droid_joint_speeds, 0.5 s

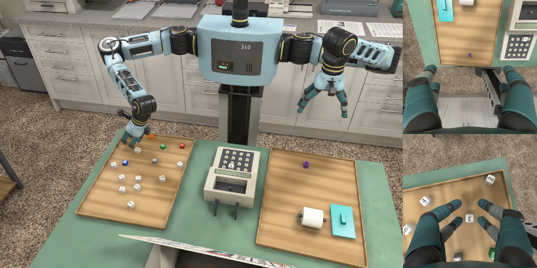R joints 87 70 -105 119 68 -97 -119, 382 -370 59, -7 -42 -91, -98 17 0, 27, tips 19 -22 131, 19 22 131, -19 22 131, -19 -22 131. L joints 100 77 -68 120 -71 115 -42, 357 313 300, 0 0 -100, 0 -100 0, 112, tips 19 66 131, 19 -66 131, -19 -66 131, -19 66 131. Torso joints 728. Base. Camera 1225 159 909, -73 -20 -66, -24 97 -4

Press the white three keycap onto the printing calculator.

[-0.07, -0.06, -0.04, -0.06, -0.06, 0.08, 0.04, 0.75, 0.000, 0.000, 0.000, 0.000, 0.000, 0.000, 0.000, 0.000, 0.000, 0.000, 0.000, 0.000, 0.00, 0.00, 0.00, 0.00, 0.00, 0.00, 0.00, 0.00, 0.000, 0.000, 0.000, 0.000, 0.000, 0.000, 0.000, 0.000, 0.000, 0.000, 0.000, 0.000, 0.001, 0.000, 0.000, 0.000]
